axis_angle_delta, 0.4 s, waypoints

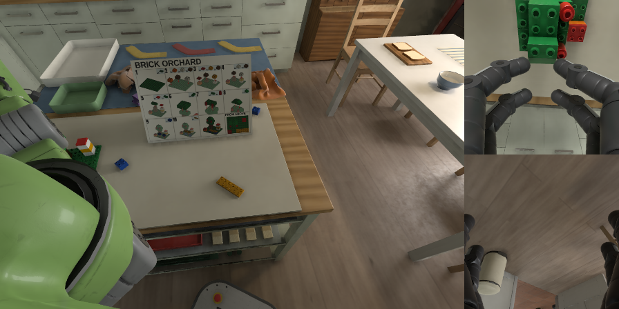R 157 -587 818, -6 -20 -98, 96 -27 0, 126, tips 18 -74 147, 18 74 147, -18 74 147, -18 -74 147. L 269 810 1040, -12 17 -98, -82 -57 0, 22, tips 18 19 146, 18 -19 146, -18 -18 146, -18 19 146. Base. Head 24 52. Camera 100 32 1507, 56 24 -79, 40 -92 0

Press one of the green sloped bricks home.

right position: 0.0 0.0 0.0; rotation: 0.98 0.18 -0.04 0.1; index: 0.0 0.0 0.0; middle: 0.0 0.0 0.0; ring: 0.0 0.0 0.0
left position: 0.0 0.0 0.0; gripper: 1.0; thumb: 0.0 -0.7 0.0; index: 0.0 0.6 0.0; middle: 0.0 0.5 0.0; ring: 0.0 -0.5 0.0
base: 0.0 0.0 0.0
head: 0.1 0.0
